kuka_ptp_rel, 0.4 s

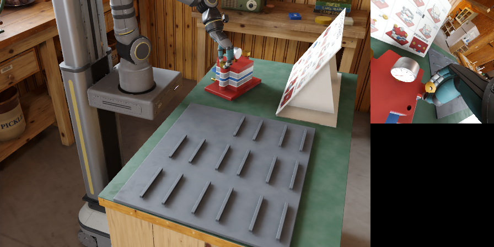R joints -65 -18 -36 130 -53 61 93, 394 52 122, 0 0 -100, 79 -62 0, 23, tips 13 21 104, 17 56 105, 3 56 105. Torso joints 489. Base. Camera 728 -1112 657, -32 77 -55, 92 38 -1

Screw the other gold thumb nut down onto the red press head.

PTP_REL {A1 -0.13, A2 1.87, A3 0.16, A4 -1.21, A5 1.18, A6 1.76, A7 2.98}
GRIP(7.8)
